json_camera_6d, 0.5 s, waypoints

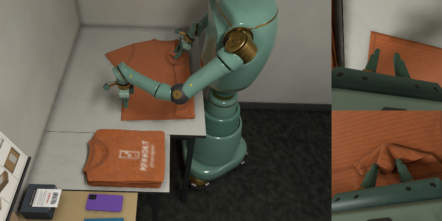R 62 -346 1920, -56 56 61, -5 -76 65, 45. L -201 -41 1585, -2 65 76, -5 -76 65, 34. Base. Camera 1255, 2 -65 -76
{"right": {"position": [0.062, -0.346, 1.920], "rotation": [-0.829, -0.333, -0.448, -0.048, -0.757, 0.652], "gripper": 0.045}, "left": {"position": [-0.201, -0.041, 1.585], "rotation": [-0.999, 0.027, -0.044, -0.049, -0.759, 0.649], "gripper": 0.034}, "base": [0.000, 0.000, 0.000]}

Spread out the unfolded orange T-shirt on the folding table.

{"right": {"position": [0.062, -0.346, 1.921], "rotation": [-0.829, -0.333, -0.449, -0.048, -0.757, 0.651], "gripper": 0.030}, "left": {"position": [-0.201, -0.041, 1.585], "rotation": [-0.999, 0.027, -0.044, -0.048, -0.759, 0.649], "gripper": 0.034}, "base": [0.000, 0.000, 0.000]}
